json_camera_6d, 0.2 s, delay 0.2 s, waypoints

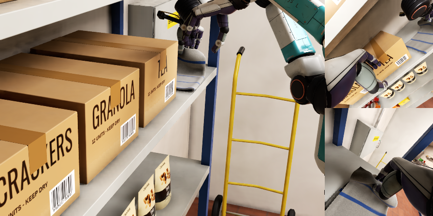R 66 -198 1651, -15 80 58, 26 -54 80, 0, tips 16 31 120, 21 45 118, 4 46 122, -12 47 120, -28 67 108. L 100 -160 1219, -17 90 40, 90 31 -31, 49, tips 15 -16 122, 21 -79 123, 4 -80 123, -12 -80 119, -28 -81 106. Camera 1804, 3 -94 -35
{"right": {"position": [0.066, -0.198, 1.651], "rotation": [-0.955, -0.269, 0.126, 0.257, -0.537, 0.803], "gripper": 0.000, "thumb": [0.016, 0.031, 0.120], "index": [0.021, 0.045, 0.118], "middle": [0.004, 0.046, 0.122], "ring": [-0.012, 0.047, 0.120], "little": [-0.028, 0.067, 0.108]}, "left": {"position": [0.100, -0.160, 1.219], "rotation": [0.401, -0.309, 0.862, 0.900, 0.306, -0.309], "gripper": 0.049, "thumb": [0.015, -0.016, 0.122], "index": [0.021, -0.079, 0.123], "middle": [0.004, -0.080, 0.123], "ring": [-0.012, -0.080, 0.119], "little": [-0.028, -0.081, 0.106]}}

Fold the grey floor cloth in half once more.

{"right": {"position": [0.058, -0.200, 1.618], "rotation": [-0.953, -0.296, 0.061, 0.231, -0.586, 0.777], "gripper": 0.000, "thumb": [0.021, 0.065, 0.102], "index": [0.019, 0.027, 0.107], "middle": [0.005, 0.034, 0.115], "ring": [-0.012, 0.048, 0.120], "little": [-0.027, 0.065, 0.108]}, "left": {"position": [0.100, -0.160, 1.219], "rotation": [0.401, -0.310, 0.862, 0.901, 0.306, -0.309], "gripper": 0.049, "thumb": [0.015, -0.016, 0.122], "index": [0.021, -0.080, 0.123], "middle": [0.004, -0.080, 0.123], "ring": [-0.012, -0.080, 0.119], "little": [-0.028, -0.081, 0.107]}}
